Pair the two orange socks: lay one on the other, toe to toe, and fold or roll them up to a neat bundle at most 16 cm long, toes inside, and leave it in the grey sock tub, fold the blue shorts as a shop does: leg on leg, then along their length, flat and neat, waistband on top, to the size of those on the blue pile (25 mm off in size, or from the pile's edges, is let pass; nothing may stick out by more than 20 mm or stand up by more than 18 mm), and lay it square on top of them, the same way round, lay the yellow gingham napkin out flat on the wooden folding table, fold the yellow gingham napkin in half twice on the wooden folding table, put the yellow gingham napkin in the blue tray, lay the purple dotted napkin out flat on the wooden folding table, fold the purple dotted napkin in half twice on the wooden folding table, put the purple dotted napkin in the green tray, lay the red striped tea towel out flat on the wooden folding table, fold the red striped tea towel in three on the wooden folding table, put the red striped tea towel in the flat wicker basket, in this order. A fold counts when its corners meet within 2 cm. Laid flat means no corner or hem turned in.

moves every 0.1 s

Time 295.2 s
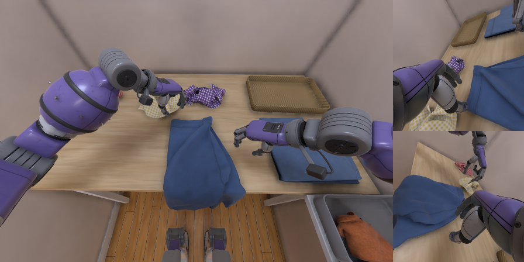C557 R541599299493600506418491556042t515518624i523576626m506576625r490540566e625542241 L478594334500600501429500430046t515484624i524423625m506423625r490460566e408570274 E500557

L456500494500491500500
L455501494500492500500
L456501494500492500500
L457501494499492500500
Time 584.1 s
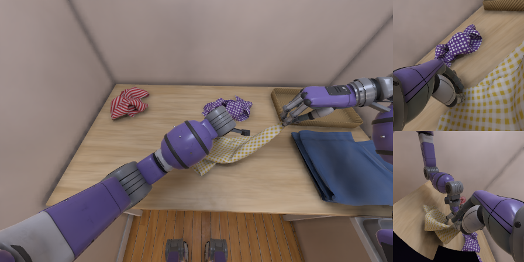C554 R567578315463593506409462515000t515543623i525552626m507552624r490543555e607575248 L524625334499600495486495401010t516465624i523441625m506441625r490460566e458590272 E500554

Lt499500501i501502501m500502501
Lt501491498i499504499m500505498r500499499
Lt502482494i498508497m499509496r500500497
Lt502481493i498509497m499510496r500500497
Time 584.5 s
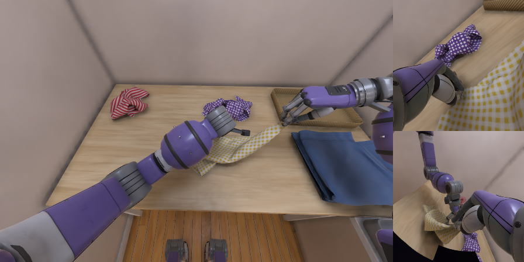C554 R567578315463593506409462515000t515543623i525552626m507552624r490543555e607575248 L523625334499600495486495401000t516455621i522446624m506448623r490460564e458590272 E500554

Lt499507502i501496501m500497502r500500501
Lt499505503i501501501m501500502
L500499500t499503503m501501502
Lt500499501i500503501m500503501
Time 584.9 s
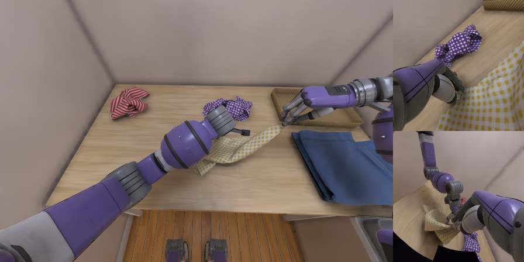C554 R567578315463593506409463515000t515543623i525552626m507552624r490543555e607575248 L524624334499600495486495401000t515460625i523446625m506448625r490460566e458590272 E500554

L500498500t500497500i500504500
Lt500494498i500503499m500503499
Lt501487495i499506497m500507496r500500498
Lt502480492i498508496m499510495r500500497
Lt502481492m499510495r500500497
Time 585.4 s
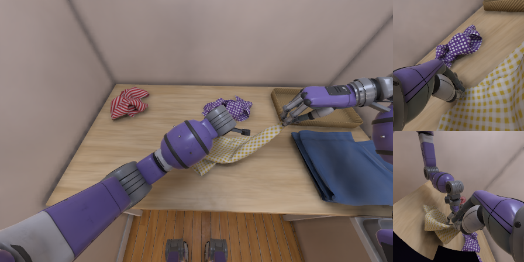C554 R567578315463593506409463515000t515543623i525552626m507552624r490543555e607575248 L523624334499600495486495401000t515456624i524449625m507450625r490460564e458590272 E500554

Lr500500497
Lr500500497
L500498500r500500497
L500494499i498508497r500500497
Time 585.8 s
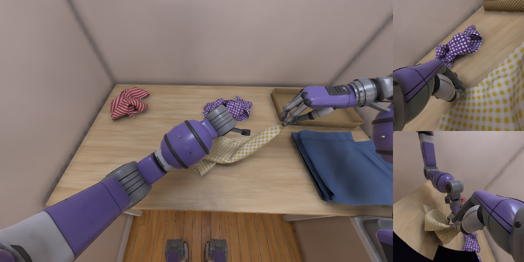C554 R567578315463593506409463515000t515543623i525552626m507552624r490543555e607575248 L523624334499600495486495401000t516455624i524448625m508450625r490460560e458590272 E500554

L500489499t501482492r500499497
L500485499
L500483499t501483493m497508496
L500482499r500499499e499495506
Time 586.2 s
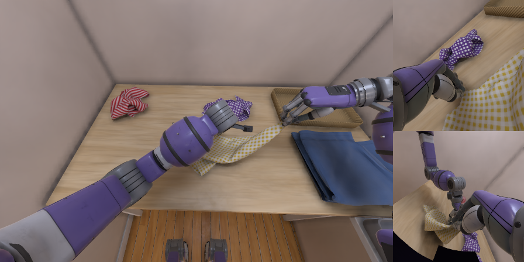C554 R567578315463593506409462515000t515543623i525552626m507552624r490543555e607575248 L523618333499600495486495401000t516455624i524449625m507450625r490459557e458589273 E500554

L500485499t501482492m498509495e499495506
L500489499r499499499
L500493500
L500497500m499508495
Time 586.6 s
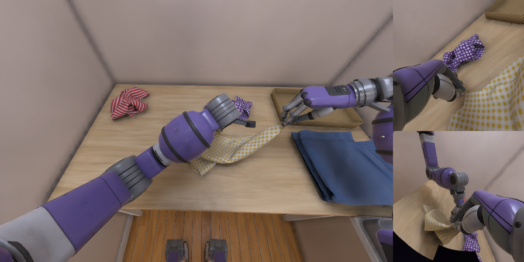C554 R567578315463593506409463515000t515543623i525552626m507552624r490543555e607575248 L523613333499600495486495401000t516454623i524448625m506451625r489457556e458587275 E500554

Lr500499500
hold
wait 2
L500501501t501484493
L500503501500499500500t500493496i499501498m500500498r500501502
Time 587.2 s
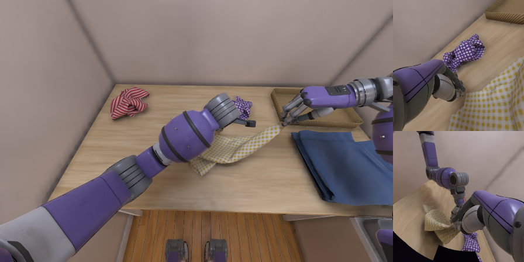C554 R567578315463593506409463515000t515543623i525552626m507552624r490543555e607575248 L523613333499600495487495401000t516454623i524448625m506451625r489457556e458587275 E500554

L501505501t499512501i500488501m500486501r501503506
L501506501499499500500t499524502i500481501m501477502r500501506
L500507501499499500500t499525502i500482501m500483501r500502507
L500507501i499489500m500488500r500501505
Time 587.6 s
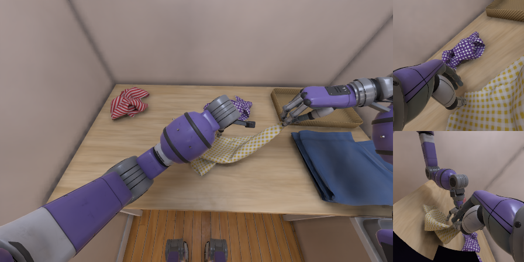C554 R567578315463593506409463515000t515543623i525552626m507552624r490543555e607575248 L524616334499600494488494401033t515477625i524429626m506430626r490460564e459587275 E500554

L500507501500499500500
L500507501
L500507500499499500500i500499500
L500508500
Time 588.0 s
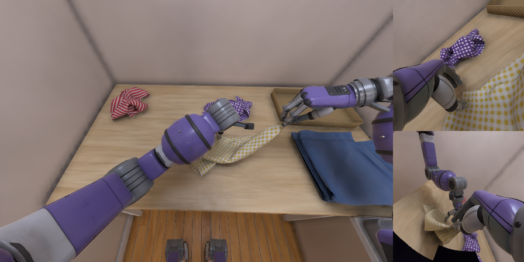C554 R567578315463593506409463515000t515543623i525552626m507552624r490543555e607575248 L524619334499600493490493401040t515480625i523426626m506426626r490460566e459588274 E500554

L500509500500499500500
L500509500
L500509501
L500508501
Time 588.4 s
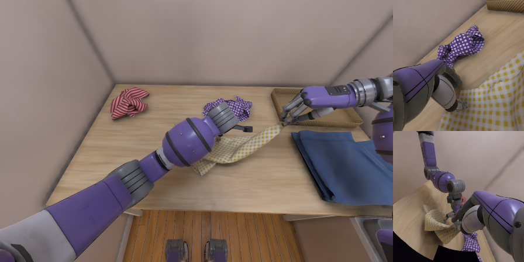C554 R567578315463593506409463515000t515543623i525552626m507552624r490543555e607575248 L524623334499600493490493401040t515481625i523426626m506426626r490460566e459589273 E500554

L500507500
L500505500
L500503500
hold
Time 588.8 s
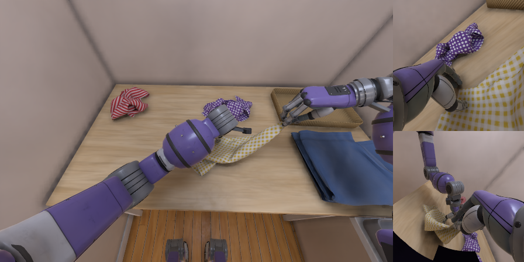C554 R567578315463593506409463515000t515543623i525552626m507552624r490543555e607575248 L524624334499600493490493401040t515481625i523426626m506426626r490460566e459589272 E500554

hold
L500500497t500493500i500507500m500506500
L499500494t500488500i500512500m500512500
L499500493t500487500i500513500m500513500
L499500494t500494500i500504500m500506500
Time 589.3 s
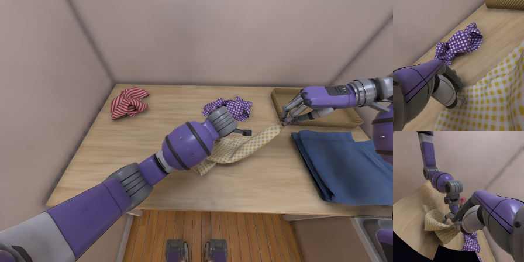C554 R567578315463593506409462515000t515543623i525552626m507552624r490543555e607575248 L524625332499600493490493401019t515470625i524437626m506437626r490460566e459590271 E500554

L500501494t501486496i499508498m500507497r500500499
L500501495t503474490i498515495m499513494r500500497
Lt504470485i497518493m499515492
L500500499t503481490i498512495m499510495r500500497
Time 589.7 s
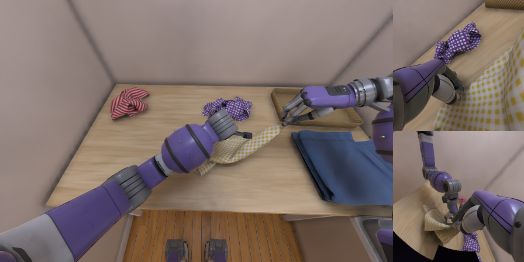C554 R567578315463593506409462515000t515543623i525552626m507552624r490543555e607575248 L523625330499600493490493401000t516451619i522447623m506448621r490460564e458591270 E500554

Lt502488494i499509496m500505498r500500497
Lt501492497i499508497m500503500
Lt501494498i499507498m500502500r500500497
Lt501497500i499505499m500501501
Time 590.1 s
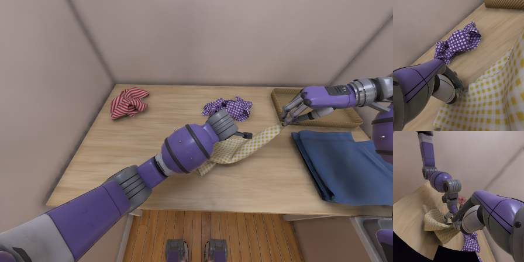C554 R567578315463593506409463515000t515543623i525552626m507552624r490543555e607575248 L523625330499600493490493401000t516450619i523447624m506450621r490460560e458591270 E500554

Lt500499500m500500501r500499497
Lt500502501i499503499m500499501
Lt500503501m500498501r500499498
Lt499504502i500501500m500497502r500499499
Lt499505502r500499500
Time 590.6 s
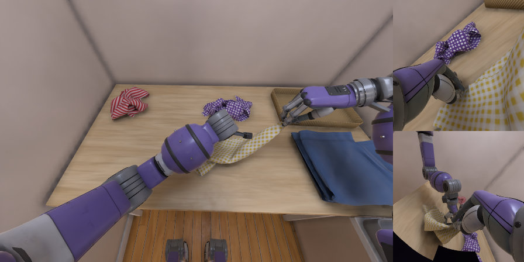C554 R567578315463593506409463515000t515543623i525552626m507552624r490543555e607575248 L523625330499600493490493401000t516454621i523447624m506449623r490458557e458591270 E500554

Lt499506502i500500501m500497501r500500502
Lt499505502r500500503
Lt500504502m500499501r500501504
hold
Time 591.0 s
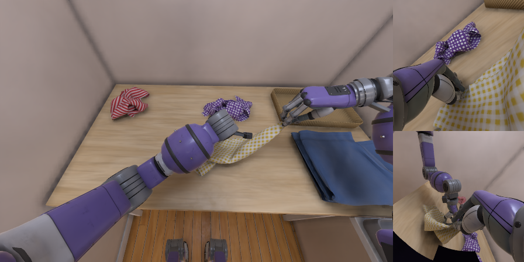C554 R567578315463593506409463515000t515543623i525552626m507552624r490543555e607575248 L523625330499600493490493401000t515460624i524447625m506446624r490458560e458591270 E500554

Lr500501503
hold
Lt500502500i500498500m501499500r500500502
L500498500t500509501i501491501m501491501r500500502
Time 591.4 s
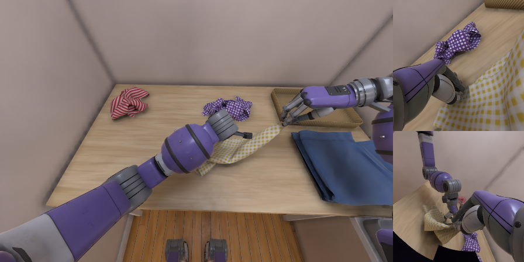C554 R567578315463593506409463515000t515543623i525552626m507552624r490543555e607575248 L523625330499600493490493401002t515462624i523446625m506445625r490459563e458591270 E500554

L500497501501500500500t500517500i500484500m500483500r500500503
L500495502502500500500t500517500i500483500m500483500
L500495502502500499500i500488500
L500495502502500499500i500494500
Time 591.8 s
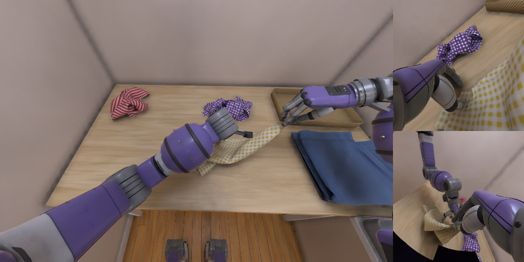C554 R567578315463593506409463515000t515543623i525552626m507552624r490543555e607575248 L523623331500600496490496401038t515479624i524427626m506426625r490459566e458591271 E500554

L500495502502500500500
L501495503503500500500
L501496503503500500500
L500496504503500500500
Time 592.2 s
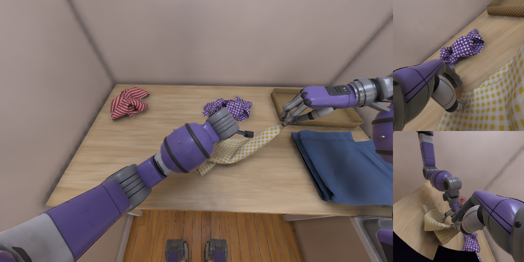C554 R567578315463593506409463515000t515543623i525552626m507552624r490543555e607575248 L524621332500600500490500400040t515481624i524426626m507426625r490459566e458591271 E500554

L500496503
L500497503501500500500
L500498502501500500500
hold
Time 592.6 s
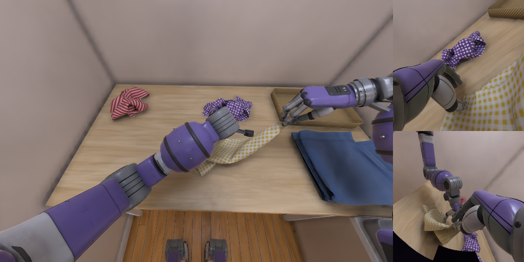C554 R567578315463593506409463515000t515543623i525552626m507552624r490543555e607575248 L524620333500600502490502400040t515481624i524426626m507426625r490459566e458590271 E500554

L500500500
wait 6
L500502499e497499502
L500503499
L500505499499500500500
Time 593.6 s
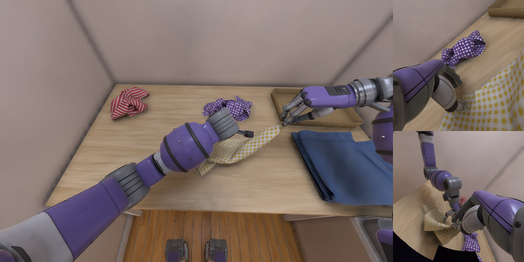C554 R567578315463593506409462515000t515543623i525552626m507552624r490543555e607575248 L524620333500600502490502400040t515481624i524426626m507426625r490459566e457590272 E500554

R500500500 L500506498
L500507497499500500500
L499507498
L499506499
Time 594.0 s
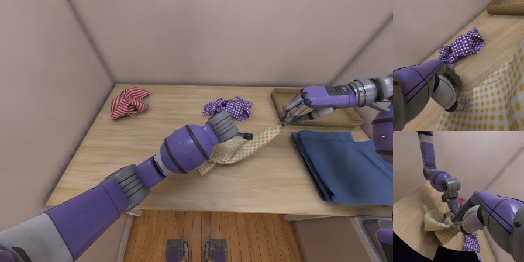C554 R567578315463593506409463515000t515543623i525552626m507552624r490543555e607575248 L524623332500600500490500400040t515481624i524426626m507426625r490459566e457591271 E500554

L500506500
L500505500
L500503500
hold
hold
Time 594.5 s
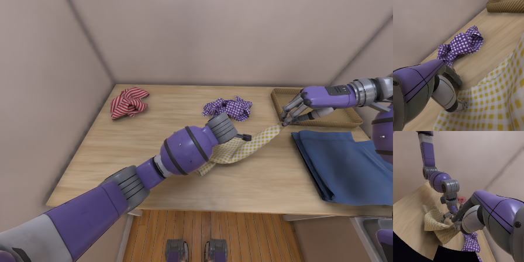C554 R567578315463593506409463515000t515543623i525552626m507552624r490543555e607575248 L524625332500600500490500400040t515481624i524426626m507426625r490459566e457591270 E500554

hold
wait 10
L500502498t500496500i500505500m500504500
L500502496t500490500i500511500m500510500
L499502495t500497500i500502500m500502500
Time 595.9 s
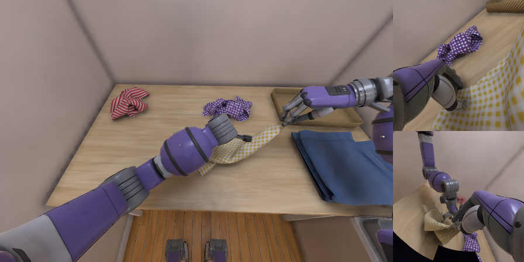C554 R567578315463593506409463515000t515543623i525552626m507552624r490543555e607575248 L524625331500600500490500400028t514476624i524433626m507432626r490459566e457591270 E500554

L499502495t501485497i499507498m500506498r500500498
L499502495t500497500i500505500m500505500r500501500
L499501496t500498500i500504500m500504500
Lt500500501i500502500m500503500r500500501
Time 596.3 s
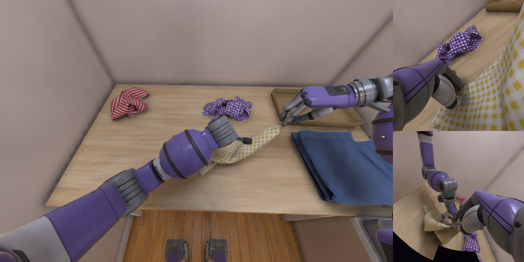C554 R567578315463593506409462515000t515543623i525552626m507552624r490543555e607575248 L523625329500600500490500400017t515469623i524437625m507436625r490460566e456592269 E500554

L500501499t501496499i500504499m500503499
Lt502484495i499509497m499509497r500499498
Lt503475490i498513495m499512494r500500497
Lt502483494i498509497m499508497r500500497
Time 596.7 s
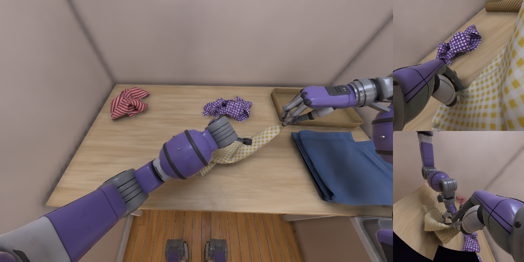C554 R567578315463593506409463515000t515543623i525552626m507552624r490543555e607575248 L523625329500600500490500400000t516457620i523444623m506445621r490460563e456592268 E500554

Lt501493498i499505499m500503500r500500497
Lt500497499i500504499m500501500r500500497
Lt500500501i500504500m500500501r500500497
Lt500501501i500503500r500499497
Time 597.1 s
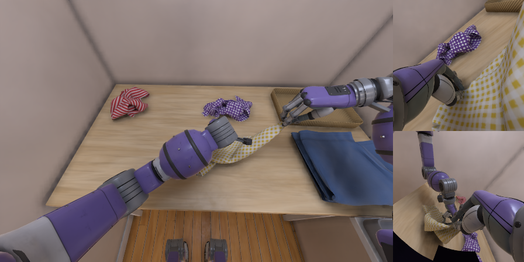C554 R567578315463593506409463515000t515543623i525552626m507552624r490543555e607575248 L523625329500600500490500400000t516458621i523445624m506446623r490459560e456592269 E500554

Lt500503501i500502500m500499501r500499497
Lt500503501m501499501
Lt500504501r500499500
Lt500503501i500499500m500499501r500500502
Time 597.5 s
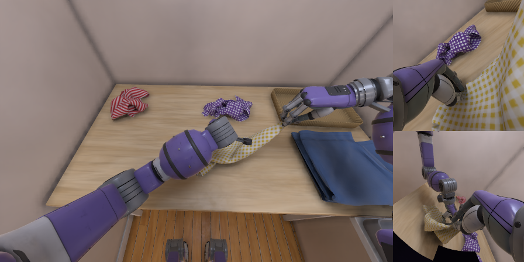C554 R567578315463593506409463515000t515543623i525552626m507552624r490543555e607575248 L523625329500600500490500400001t515461623i523446624m506445624r490458558e456592268 E500554

Lt500503501i500499501m500499501r500500503
Lm500499501r500501503
Lt500503501r500501503
hold
Lr500500502
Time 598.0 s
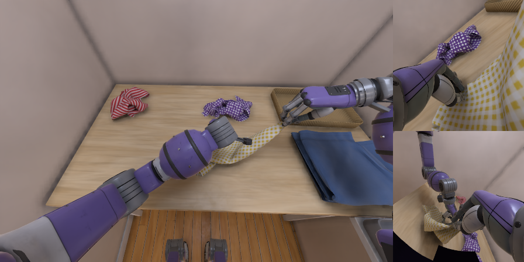C554 R567578315463593506409463515000t515543623i525552626m507552624r490543555e607575248 L523625329500600500490500400004t515463623i523445625m506443625r490459563e456592269 E500554

Lr500500502
hold
hold
Lr500500501
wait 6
L500498500500501500500t500502501i500499500m500499500
L500494500500502500500t500506501i501494500m500495500r500500501
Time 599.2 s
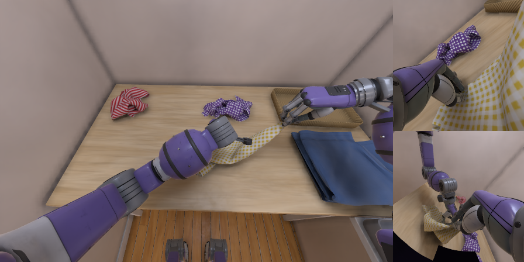C554 R567578315463593506409463515000t515543623i525552626m507552624r490543555e607575248 L523624329500600500489500401007t515465624i523444625m506443625r490459565e456592269 E500554

L500490501500503500500t500511501i501488501m500489501
L499488501500504500500t500512500i500485500m500487500
L499489501500506500500t500509500m500490500
L500491501500508500500
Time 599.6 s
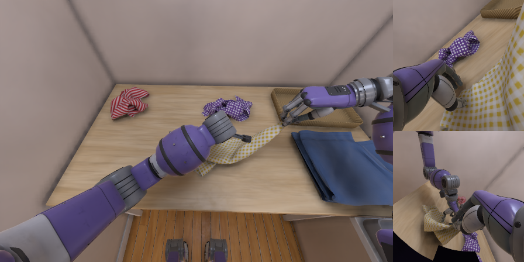C554 R567578315463593506409462515000t515543623i525552626m507552624r490543555e607575248 L523620330500600500482500402034t515477624i524429625m506429625r490459565e454591270 E500554

L500493500500511500500
L500496500500514500500
L501497500500515500500
L501498500500516500500
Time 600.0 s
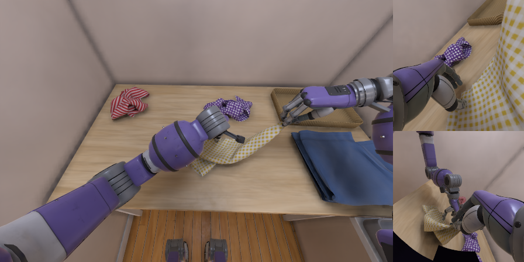C554 R567578315463593506409462515000t515543623i525552626m507552624r490543555e607575248 L524618329499600501462500407036t515478624i524428625m506428625r490459565e450590272 E500554

L501498500499516500500
L500499500499516499500e486492508
L501498500500516499500
L500499499500516500500
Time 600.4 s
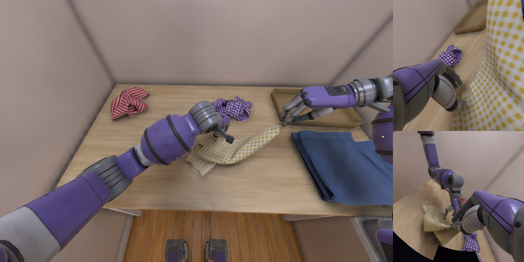C554 R567578315463593506409463515000t515543623i525552626m507552624r490543555e607575248 L524617329500600500441500419036t515478624i524428625m506428625r490459565e445587275 E500554

L500498499500516500500
L501498500500516500500
L501498500500516500500
L500498500499516500500
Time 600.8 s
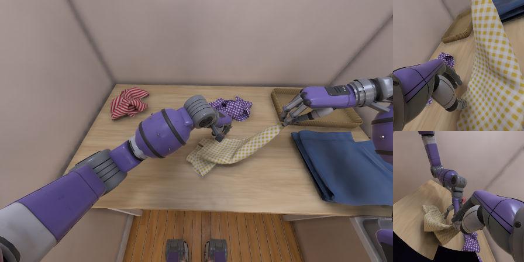C554 R567578315463593506409462515000t515543623i525552626m507552624r490543555e607575248 L524617329499600501423500436036t515478624i524428625m506428625r490459565e442584278 E500554

L500498500499517499500
L501498500500517499500
L500499500500516500500
L501498500500516500500
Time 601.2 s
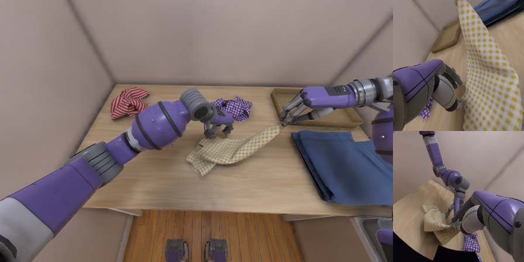C554 R567578315463593506409463515000t515543623i525552626m507552624r490543555e607575248 L524616329500600500410500457036t515478624i524428625m506428625r490459565e440581281 E500554

L501498499500516500500
L501498499500516500500
L501498499500516500500
L501498500499515500500
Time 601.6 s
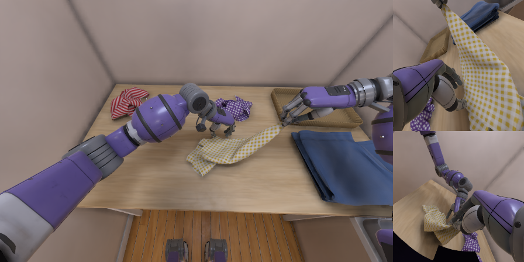C554 R567578315463593506409463515000t515543623i525552626m507552624r490543555e607575248 L525615329500600501402500480036t515478624i524428625m506428625r490459565e440577284 E500554

L500499500499513500500
L500499500500509500500
L501499500500505500500
hold
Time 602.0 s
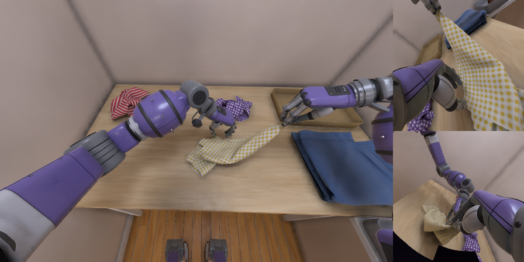C554 R567578315463593506409463515000t515543623i525552626m507552624r490543555e607575248 L525615329500600500400500491036t515478624i524428625m506428625r490459565e442575286 E500554

L500500500
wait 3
L502502502500500498500
L504505505501500496500
L506508507501499494500
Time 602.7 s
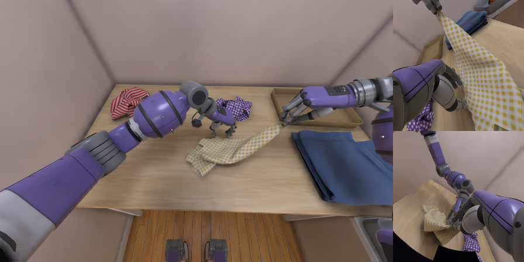C554 R567578315463593506409463515000t515543623i525552626m507552624r490543555e607575248 L526615330503600501400503491036t515478624i524428625m506428625r490459565e442576286 E500554

L506510509501499493500
L506511509500500494500
L505511507500500495500
L504510504501500496500
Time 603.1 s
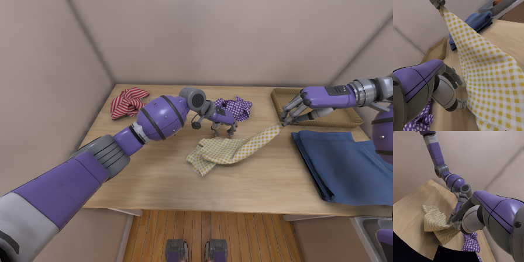C554 R567578315463593506409463515000t515543623i525552626m507552624r490543555e607575248 L529620333512599501401512491036t515478624i524428625m506428625r490459565e444578284 E500554

L502509502
L500509501
L500509500
L500507500
